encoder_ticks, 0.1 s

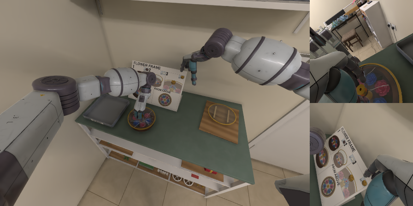R joints 74 62 -61 111 60 -68 36, 693 -297 313, 0 0 -100, 98 19 0, 83, tips 21 -14 152, 22 125 154, 8 54 93. L joints 86 11 -102 65 103 -101 -147, 635 0 67, 1 0 -100, 92 -38 1, 35, tips 21 -30 154, 34 -86 155, 9 -86 154. Torso joints 553. Base. Head -9 48. Camera 127 -13 732, 67 -11 -74, -16 -99 0
2891,2758,1353,3310,2725,1269,2456,83,21,-14,152,22,125,154,8,54,93,3028,2169,882,2787,3224,896,374,35,21,-30,154,34,-86,155,9,-86,154,553,0,0,2048,1945,2589

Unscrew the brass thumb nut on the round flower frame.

2891,2758,1354,3310,2726,1270,2455,83,21,-14,152,22,130,153,8,54,93,3028,2167,881,2786,3222,894,378,34,21,-32,154,34,-84,155,9,-85,154,553,0,0,2048,1945,2589
